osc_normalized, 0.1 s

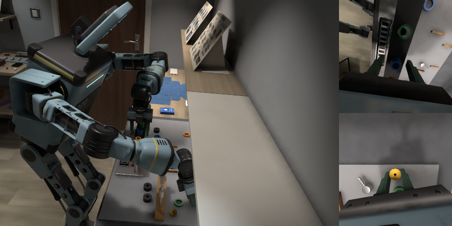R 684 -258 26, 25 11 -96, 40 -92 0, 28. L 388 -34 148, 1 1 -100, 98 19 1, 60. Base. Camera 692 -1065 831, -15 87 -47, 97 21 8

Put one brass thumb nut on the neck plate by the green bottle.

[-0.019, 0.030, 0.054, -0.013, 0.008, 0.029, 1.00, 0.005, 0.011, 0.072, 0.000, 0.000, 0.000, -0.09, 0.000, 0.000, 0.000]
